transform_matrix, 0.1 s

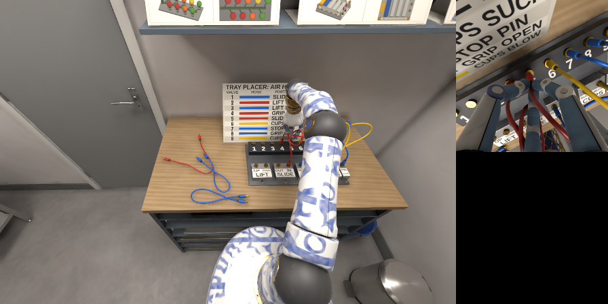R 652 -162 98, -7 -19 -98, -81 -57 17, 3, tips 0 -12 148, 9 4 147, -5 6 147. Base. Head 0 50. Camera 17 151 735, 64 0 -77, 0 -100 0
matrix: 0.586 -0.808 -0.069 0.652 -0.802 -0.565 -0.193 -0.162 0.116 0.168 -0.979 0.098; gripper: 0.003; thumb: 0.000 -0.012 0.148; index: 0.009 0.004 0.147; middle: -0.005 0.006 0.147
base: 0.000 0.000 0.000
head: 0.000 0.873

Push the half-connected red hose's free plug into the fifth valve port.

matrix: 0.586 -0.807 -0.070 0.652 -0.802 -0.566 -0.192 -0.162 0.115 0.169 -0.979 0.098; gripper: 0.001; thumb: 0.000 -0.011 0.146; index: 0.006 0.004 0.147; middle: -0.008 0.003 0.147
